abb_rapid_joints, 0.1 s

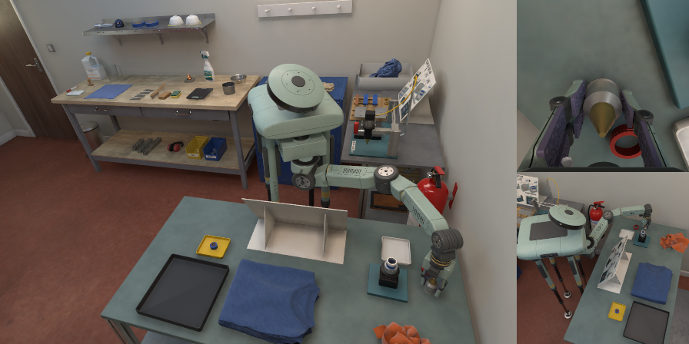R joints -60 101 94 62 78 91 -127, 794 314 867, 0 0 -100, -82 -58 0, 43. Torso joints 611. Base. Camera 1422 -311 1977, -80 6 -59, 15 98 -11
MoveAbsJ [-60.1,101.1,94.3,62.0,78.4,91.3,-126.8], vmax, fine, tool0;
g_MoveTo 42.8;
Set_torso [611.0];
Set_base [0.0,0.0,0.0];

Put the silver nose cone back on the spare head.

g_MoveTo 26.2;
Set_base [-0.1,-0.1,0.0];
